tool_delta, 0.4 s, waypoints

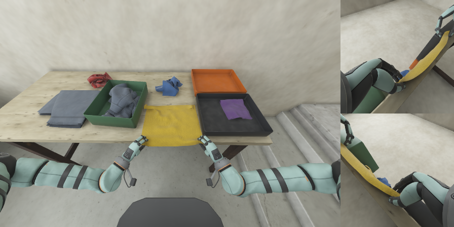R 147 510 246, -33 59 74, -24 -81 54, 14, tips 13 26 105, 18 53 106, 4 52 105. L -122 512 245, 41 59 70, -29 80 -52, 12, tips 13 -27 104, 18 -51 106, 4 -52 105. Base. Head 0 40. Camera 1320, 0 77 64, 100 0 0

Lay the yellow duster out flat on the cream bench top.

R501500495500500500486t501513496i499489497m500494499 L501499495500500500494t500497499i500504499m500503499
